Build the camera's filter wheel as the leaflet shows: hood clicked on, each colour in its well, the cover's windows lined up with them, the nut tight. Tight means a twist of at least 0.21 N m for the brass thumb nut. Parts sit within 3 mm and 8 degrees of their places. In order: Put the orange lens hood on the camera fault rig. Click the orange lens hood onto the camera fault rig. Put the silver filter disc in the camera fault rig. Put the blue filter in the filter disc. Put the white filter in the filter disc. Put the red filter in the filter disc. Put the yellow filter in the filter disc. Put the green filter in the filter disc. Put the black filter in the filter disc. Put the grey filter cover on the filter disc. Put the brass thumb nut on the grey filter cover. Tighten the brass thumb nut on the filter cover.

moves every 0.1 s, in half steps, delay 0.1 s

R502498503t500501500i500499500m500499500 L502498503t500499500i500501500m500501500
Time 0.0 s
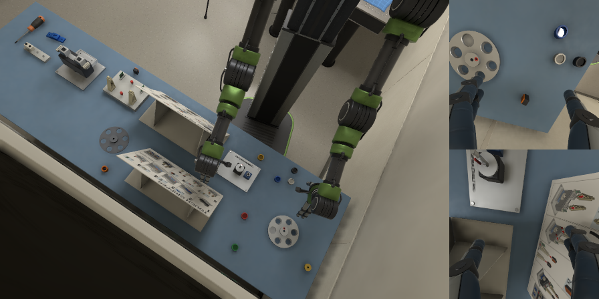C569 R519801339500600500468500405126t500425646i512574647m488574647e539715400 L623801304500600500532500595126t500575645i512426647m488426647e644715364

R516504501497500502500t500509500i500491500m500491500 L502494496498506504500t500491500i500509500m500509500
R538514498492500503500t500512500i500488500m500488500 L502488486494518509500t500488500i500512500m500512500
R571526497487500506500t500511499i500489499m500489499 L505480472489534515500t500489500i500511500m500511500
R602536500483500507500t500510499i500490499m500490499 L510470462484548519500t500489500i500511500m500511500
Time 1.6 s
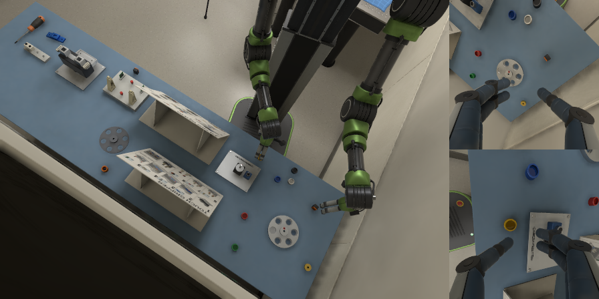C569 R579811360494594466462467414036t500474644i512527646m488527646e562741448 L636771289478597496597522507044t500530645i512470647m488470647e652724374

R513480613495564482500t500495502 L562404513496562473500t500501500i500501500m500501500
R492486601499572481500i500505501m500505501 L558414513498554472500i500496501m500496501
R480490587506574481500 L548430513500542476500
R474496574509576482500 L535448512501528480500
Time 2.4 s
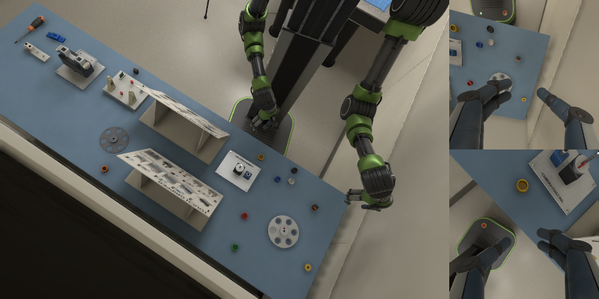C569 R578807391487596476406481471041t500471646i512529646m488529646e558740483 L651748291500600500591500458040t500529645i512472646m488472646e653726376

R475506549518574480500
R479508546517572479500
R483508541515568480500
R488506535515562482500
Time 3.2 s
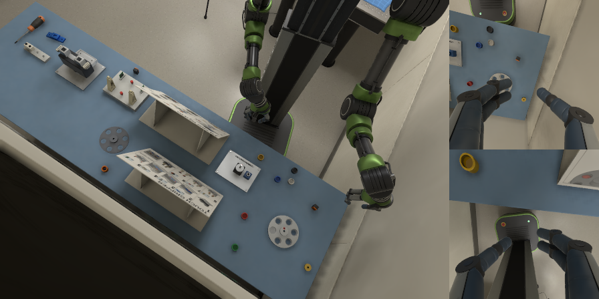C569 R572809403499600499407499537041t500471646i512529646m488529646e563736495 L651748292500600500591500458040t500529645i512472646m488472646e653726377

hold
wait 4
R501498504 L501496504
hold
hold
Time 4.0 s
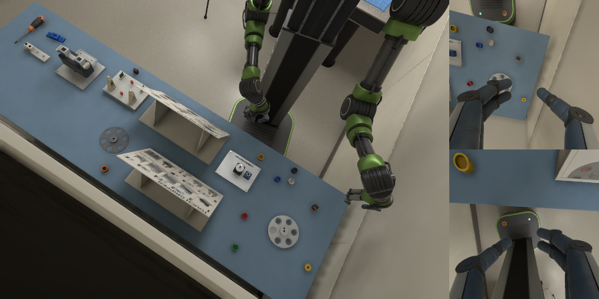C569 R572809404500600500408500540041t500471646i512529646m488529646e563736495 L651748292500600500591500458040t500529645i512472646m488472646e653726377

R500500503
hold
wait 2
B501498498
B503493493
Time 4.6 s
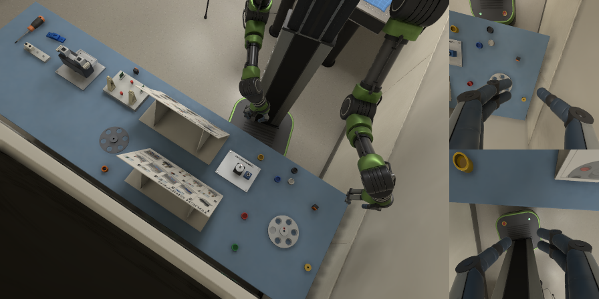C569 R572809404500600500408500540041t500471646i512529646m488529646e563736495 L651748292500600500591500458040t500529645i512472646m488472646e653726377

B506485487
B509477480
R492500503499500498500 B512470473
B514463466
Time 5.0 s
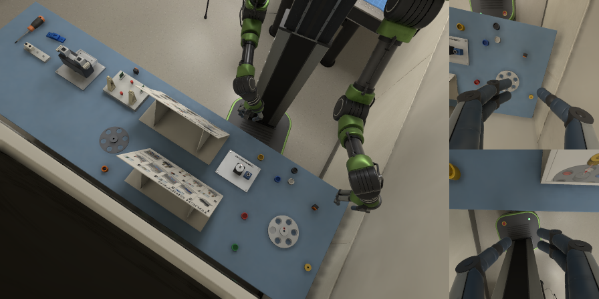C569 R565809405499600500410499543041t500471646i512529646m488529646e558736497 L641748290499600500589501455040t500529645i512472646m488472646e644726375

B516456460
B518450455
B520446451
B521441447
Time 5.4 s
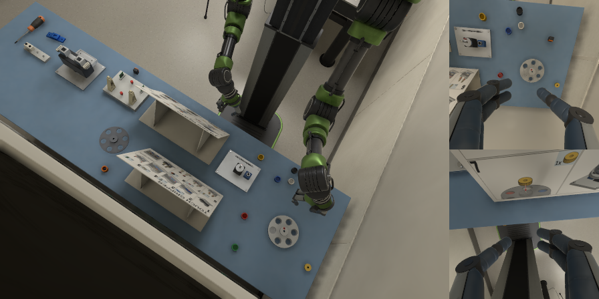C569 R536809413500600500416500555041t500471646i512529646m488529646e544736504 L595748289500600500583500444040t500529645i512472646m488472646e615726373

B522437443
B523433440
B524431438
B524430436
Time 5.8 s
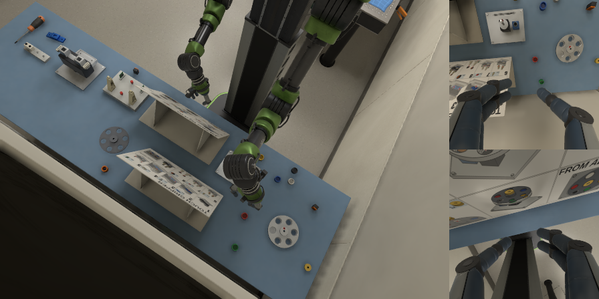C569 R500809428500600500426500568041t500471646i512529646m488529646e524736516 L539748296500600500572500431040t500529645i512472646m488472646e574726375

B524430436
B524431437
B524432439
B524434440
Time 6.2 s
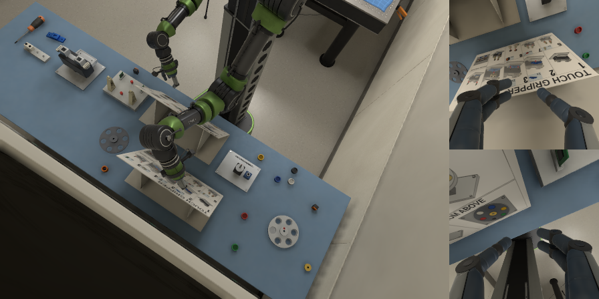C569 R465809451500600500440500580041t500471646i512529646m488529646e504736533 L478748315500600500558500419040t500529645i512472646m488472646e527727386

B523437443
B521441446
B519446451
B518451456
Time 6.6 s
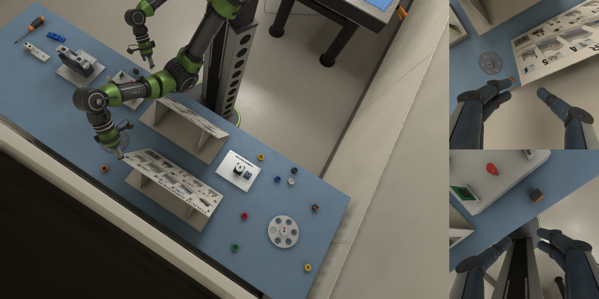C569 R437810477500600500454500589041t500471646i512529646m488529646e489736552 L428748340500600500544500410040t500529645i512472646m488472646e487726403

R504498499 B516457461
B514464467
B511471473
B508478480
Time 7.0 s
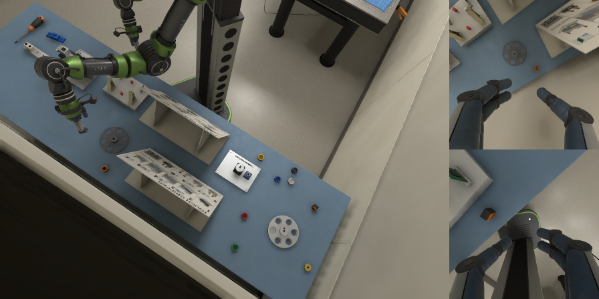C569 R421809497500600500464500593041t500471646i512529646m488529646e481736566 L397748362500600500534500406040t500529645i512472646m488472646e462727418

B506485487
B503493494
hold
hold
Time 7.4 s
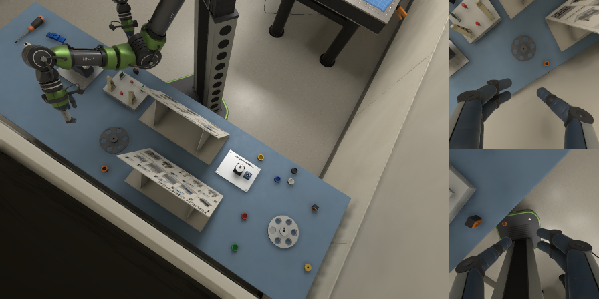C569 R417809503500600500467500594041t500471646i512529646m488529646e478736572 L389748369500600500531500405040t500529645i512472646m488472646e452726425

hold
hold
hold
hold
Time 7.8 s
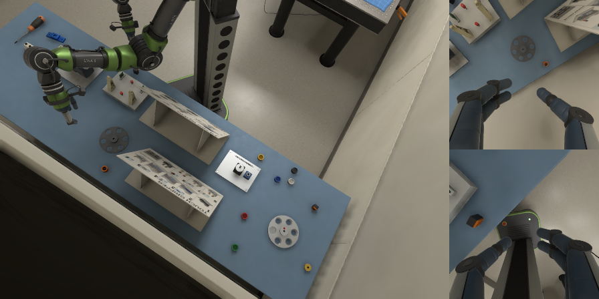C569 R418809502500600500467500594041t500471646i512529646m488529646e478736572 L390748368500600500531500405040t500529645i512472646m488472646e453726425

hold
hold
hold
hold
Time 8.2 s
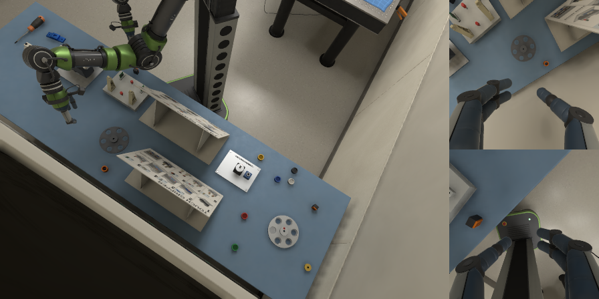C569 R417809503500600500467500594041t500471646i512529646m488529646e478736572 L389748368500600500531500405040t500529645i512472646m488472646e452726425

R502498500 L502498500
Re500512500 Le494508497
Re502522500 L500496502e491516495
R502498502e504532503 L502496502e487526494
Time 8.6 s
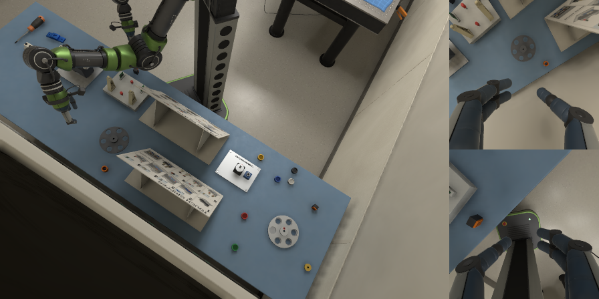C569 R417809503500600500467500594041t500471646i512529646m488529646e478736572 L389748368500600500531500405040t500529645i512472646m488472646e452727425

Re504540503 Le485530492
Re504544503 Le483532492
Re504548503 Le483534490
Re502546500 Le483532490
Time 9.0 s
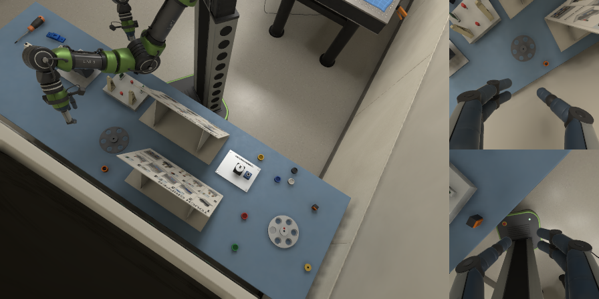C569 R417809503500600500467500594041t500471646i512529646m488529646e479742572 L389748368500600500531500405040t500529645i512472646m488472646e450731424

R500500500e500542500 L502500502e483530492
Re500536500 Le487524492
R502502500
hold
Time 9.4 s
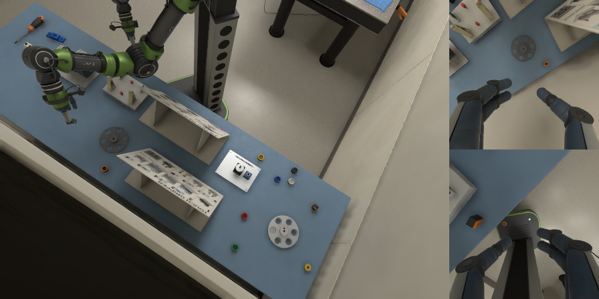C569 R417809503500600500467500594041t500471646i512529646m488529646e479749573 L389748368500600500531500405040t500529645i512472646m488472646e448736422

L502498500
R502500502
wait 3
L502476502
L502452500
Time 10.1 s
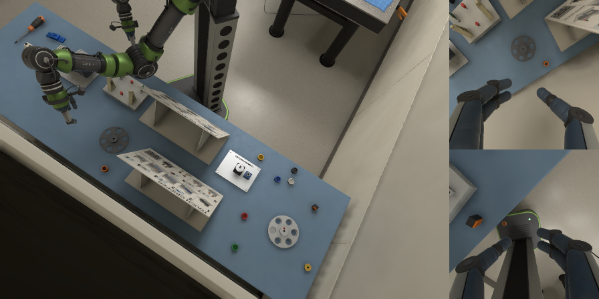C569 R417809503500600500467500594041t500471646i512529646m488529646e479750573 L389748368500600500531500405040t500529645i512472646m488472646e447737422

L506428489498502502500
L512432475496502501500
L518480460498500502500
L521542452502498498500
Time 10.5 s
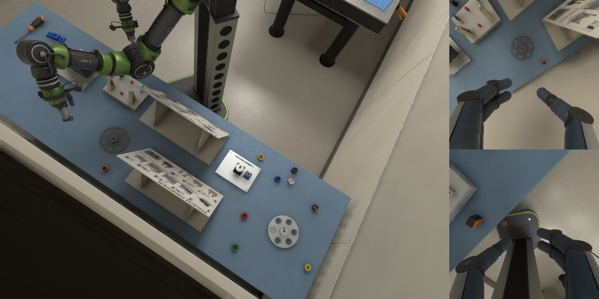C569 R417809503500600500467500594041t500471646i512529646m488529646e479750573 L389741367500600500531500405040t500529645i512472646m488472646e445734419

L521592449
L521614449
L521622449
L521622450
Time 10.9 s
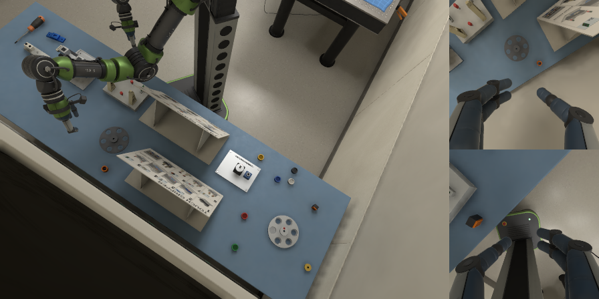C569 R417809503500600500467500594041t500471646i512529646m488529646e479750573 L392747359500600500531500405040t500529645i512472646m488472646e449736417

L521622452
L521622452
L519622452
L519622452
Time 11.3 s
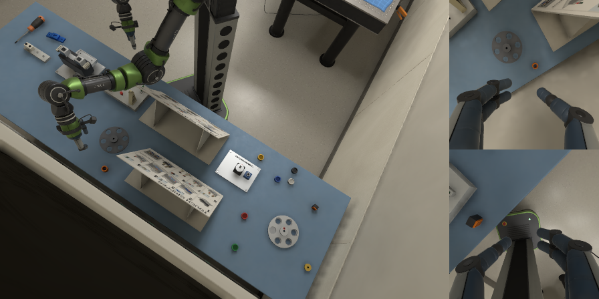C569 R417809503500600500467500594041t500471646i512529646m488529646e479750573 L396769350501600501531500405040t500529645i512472646m488472646e455740417

L519622454
L518624458
L515624466498498502500
L512622473
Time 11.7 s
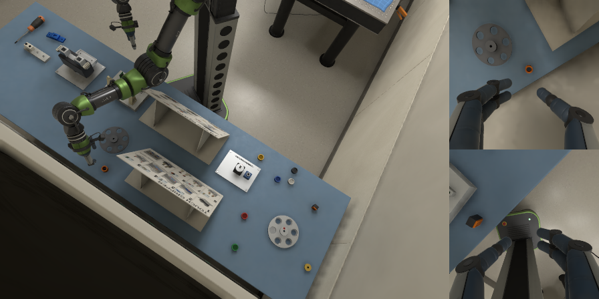C569 R417809503500600500467500594041t500471646i512529646m488529646e479750573 L398790342501600501531501405040t500529645i512472646m488472646e457740415

L508610483
L505596493
L502570498
L502548502
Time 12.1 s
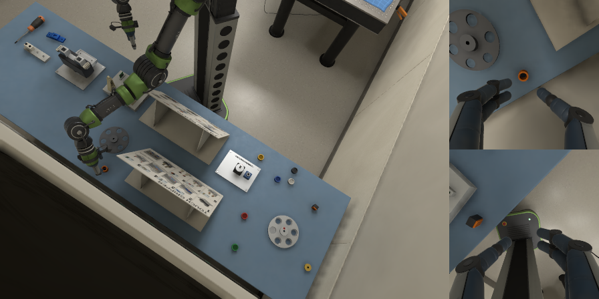C569 R417809503500600500467500594041t500471646i512529646m488529646e479750573 L400809338500600500532500405040t500529645i512472646m488472646e457739413

L502526502
L502512502
hold
hold
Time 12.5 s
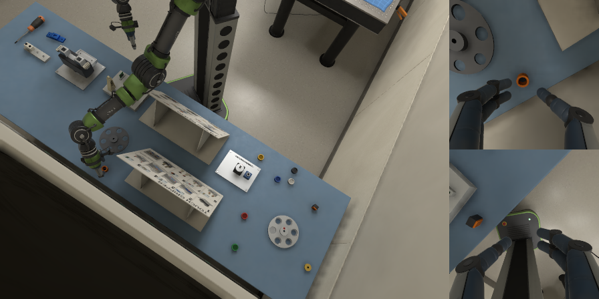C569 R417809503500600500467500594041t500471646i512529646m488529646e479750573 L400816338500600500532500405040t500529645i512472646m488472646e456738412

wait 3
L501514504
L501526504
L501532504
L502530502
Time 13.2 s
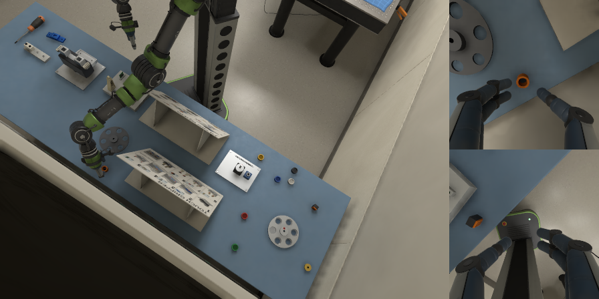C569 R417809503500600500467500594041t500471646i512529646m488529646e479750573 L400818338500600500532500405040t500529645i512472646m488472646e455737412

L502528502
L502530502
L502528502e488492488
L500522502
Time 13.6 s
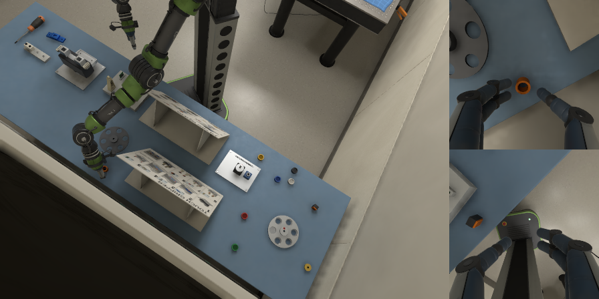C569 R417809503500600500467500594041t500471646i512529646m488529646e479750573 L400822339500600500532500405040t500529645i512472646m488472646e453735410

L502514502
L502508502
hold
hold
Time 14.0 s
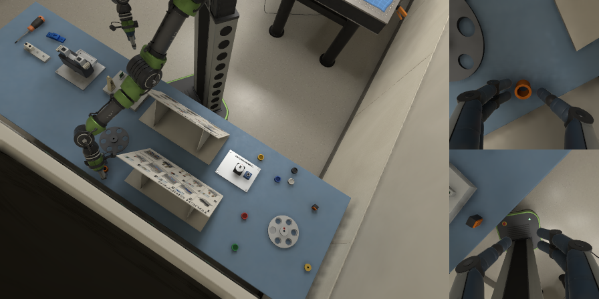C569 R417809503500600500467500594041t500471646i512529646m488529646e479751573 L400826339500600500532500405040t500529645i512472646m488472646e452735409

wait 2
Lt500496500i500505500m500505500
hold
Lt500496500i500505500m500505500
Lt500496500i500505500m500505500
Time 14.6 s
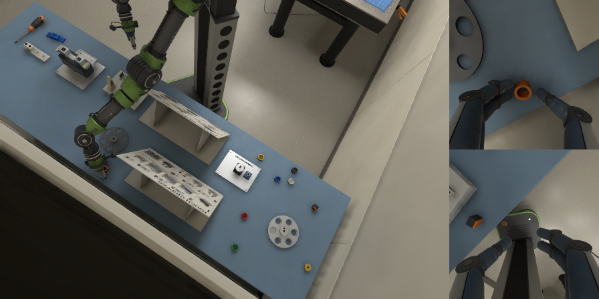C569 R417809503500600500467500594041t500471646i512529646m488529646e479751573 L400827339500600500532500405034t500527645i512475646m488475646e452735409

Lt500496500i500505500m500505500
Lt500496500i500505500m500505500
Lt500496500i500505500m500505500
Lt500496500i500505500m500505500
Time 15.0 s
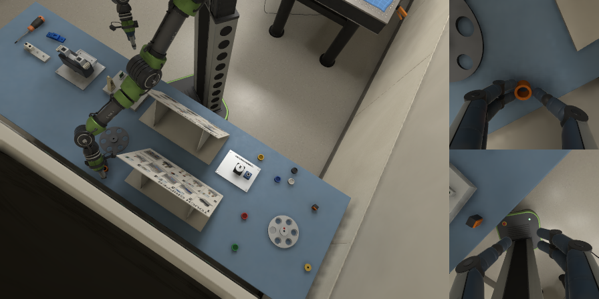C569 R417809503500600500467500594041t500471646i512529646m488529646e479751573 L400827339500600500532500405024t500522645i512481646m488481646e452735409

Lt500501500i500505500m500505500
Lt500499499i500501499m500501499
Lt500495498i500503498m500503498
Lt500492498
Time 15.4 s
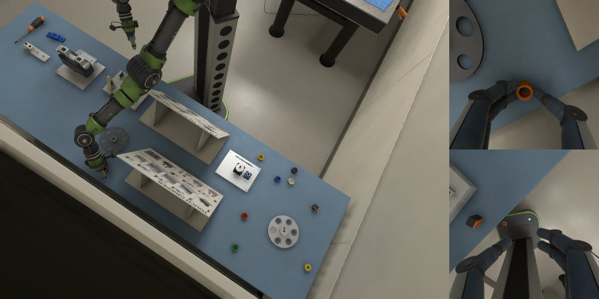C569 R417809503500600500467500594041t500471646i512529646m488529646e479751573 L400827339500600500532500405021t500522645i512484646m488484647e452735409

L502484502m500503499
L500462502t500495499i500503499
L495432509500506500500i500504499m500505499
L481406522500516500500
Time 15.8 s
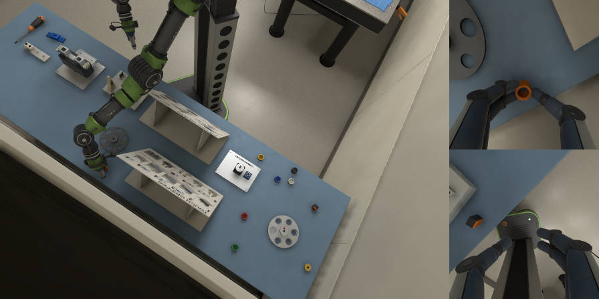C569 R417809503500600500467500594041t500471646i512529646m488529646e479751573 L400824339500600500532500405018t500519645i512484646m488483646e453736410

L464392537500526500500
L450390553500532500500
L446396567500536500500
L450402582502536500500
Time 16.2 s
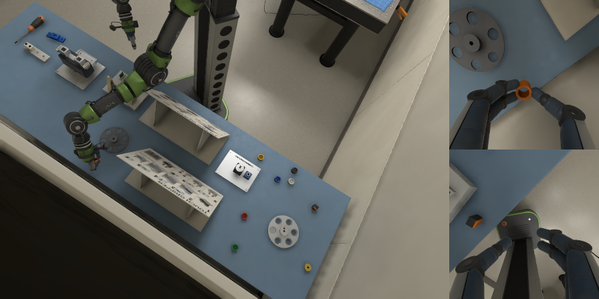C569 R417809503500600500467500594041t500471646i512529646m488529646e479751573 L394807344500600499519500402018t500519645i512484646m488484646e457741416

L464406594502536500500
L481412604500536500500
L496416611500536500500
L508422614500536500500
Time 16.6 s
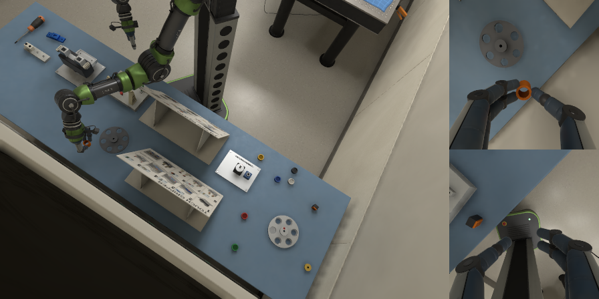C569 R417809503500600500467500594041t500471646i512529646m488529646e479751573 L388794357500600500501500400017t500519645i512484646m488484646e459745424

L516426615502536498500
L522430616502534498500
L525436609502532498500
L524444598502528500500
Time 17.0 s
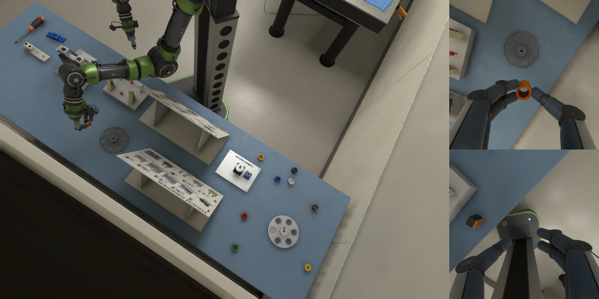C569 R417809503500600500467500594041t500471646i512529646m488529646e479751573 L390780378500600499479499402017t500519645i512484646m488484646e466750433

L521454578500524500500
L518468559500518500500
L513480538502512498500
Lt500497499i500502500m500503499
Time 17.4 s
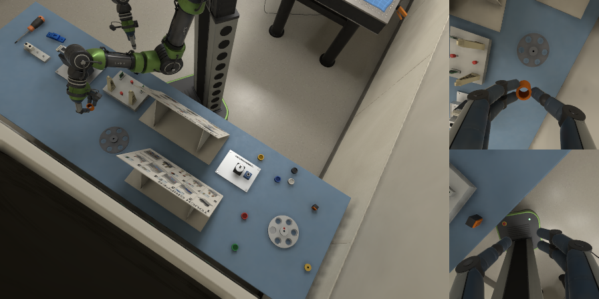C569 R417809503500600500467500594041t500471646i512529646m488529646e479751573 L393773390500600499467499406017t500519645i512484646m488484646e471753439

hold
L502496502
hold
hold
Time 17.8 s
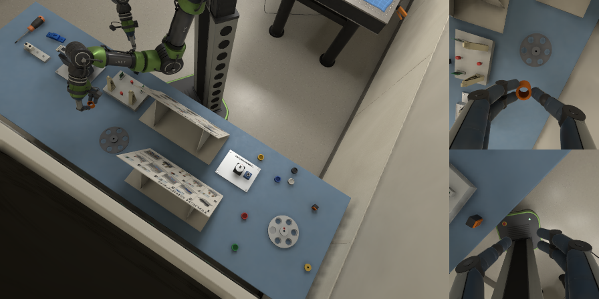C569 R417809503500600500467500594041t500471646i512529646m488529646e479751573 L393772392501600500464500407018t500519645i512484646m488484646e471753439

hold
B498504502
B496510507
L504500499 B493519513
L507500495500500502500 B489526518
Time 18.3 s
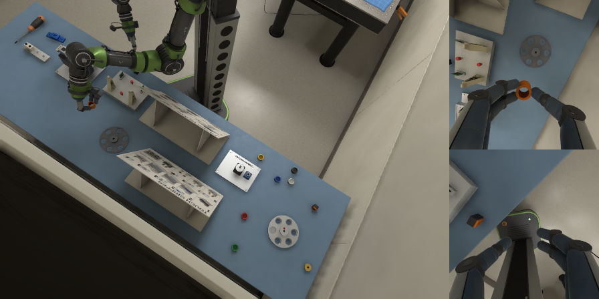C569 R418810501500600500466500594041t500471646i512529646m488529646e480751571 L395772391501600500465500406018t500519645i512484647m488484646e473753438

B486534522
B483540527
B480547531
B477552535
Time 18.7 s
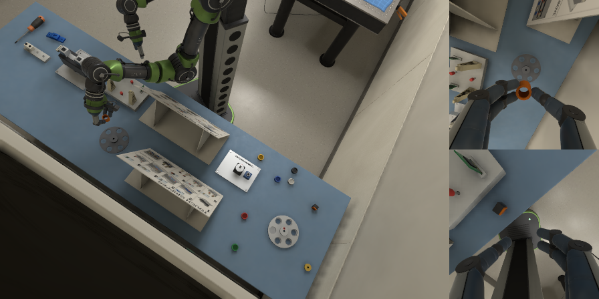C569 R430809487500600500460500592041t500471646i512529646m488529646e487751561 L414772375500600500471500404018t500519645i512484647m488484646e488753427

B475557539
B474560542
B472563543
B471566545
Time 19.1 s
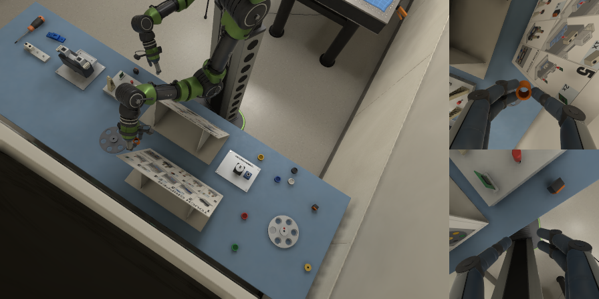C569 R451809463500600500450500587041t500471646i512529646m488529646e500751543 L448772350500600500482500402018t500519645i512484647m488484646e517753411

B470568546
B470568547
B470567546
B471566545
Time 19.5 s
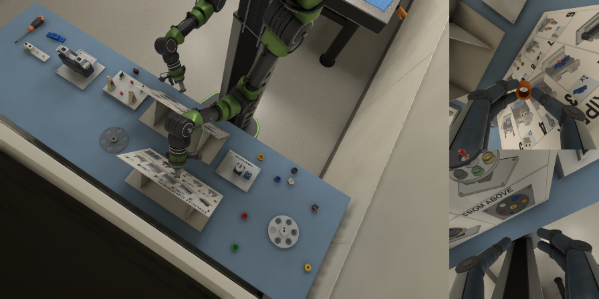C569 R481809438500600500439500580041t500471646i512529646m488529646e519751524 L493772326500600500495500400018t500519645i512484647m488484646e553753395

B472564543
B473561542
B475557539
B477552536
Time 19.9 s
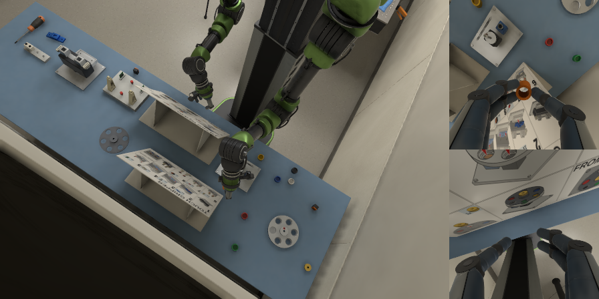C569 R509809420500600500431500572041t500471646i512529646m488529646e539751508 L533772310500600500506500400018t500519645i512484647m488484646e589753384

B480546532
B483540528
B486534523
B489527518
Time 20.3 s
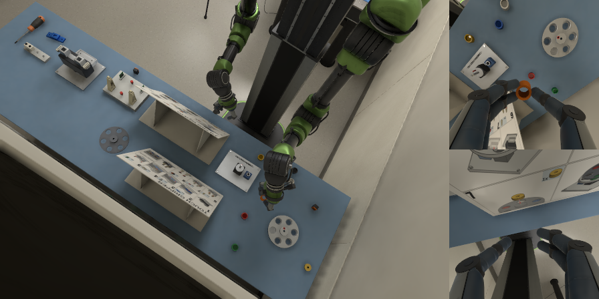C569 R536809407500600500424500565041t500471646i512529646m488529646e555751498 L571772300500600500516500401018t500519645i512484647m488484646e616753380

B492520513
B495512508
hold
hold
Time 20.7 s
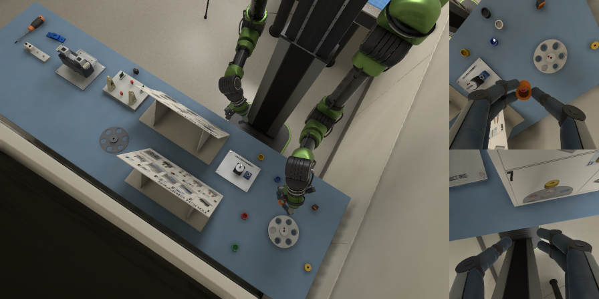C569 R549809401500600500421500561041t500471646i512529646m488529646e563751494 L590772296500600500521500402018t500519645i512484647m488484646e629753378

hold
hold
hold
hold
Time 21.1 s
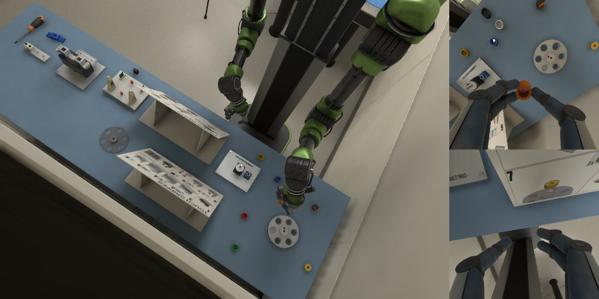C569 R548810402500600500421500561041t500471646i512529646m488529646e563751494 L589772296500600500521500402018t500519645i512484647m488484646e629753378

hold
R502498501 L502498501
Re498512499 Le497508495
R499498502e500520500 L499496502e494516492
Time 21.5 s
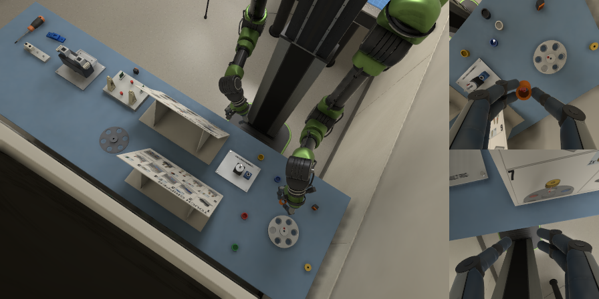C569 R549809402500600500421500561041t500471646i512529646m488529646e563751494 L590772296500600500521500402018t500519645i512484647m488484646e629753378

Re500530500 Le492526488
Re498536499 Le489530485
R502498501e500544497 Le489534482
Re498550496 Le486538480
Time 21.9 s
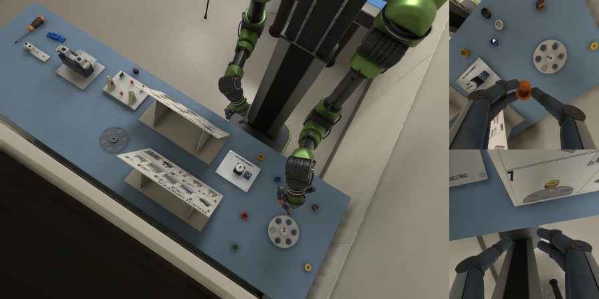C569 R549809402500600500421500561041t500471646i512529646m488529646e563754494 L589772296500600500521500402018t500519645i512484647m488484646e628756377

Re497554495 Le486542477
Re498556493 Le484542476
Re497558492 Le483542474
Re496558489 Le483542474
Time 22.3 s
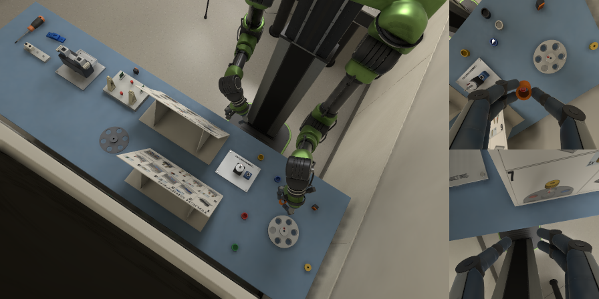C569 R549809402500600500421500561041t500471646i512529646m488529646e563763494 L589772296500600500521500402018t500519645i512484647m488484646e626763374

Re496560489 Li500503498e481540473
Re496558486 Le481540473
Re496556486 Le483536474
R502500501e496550486 L502500501e484532478
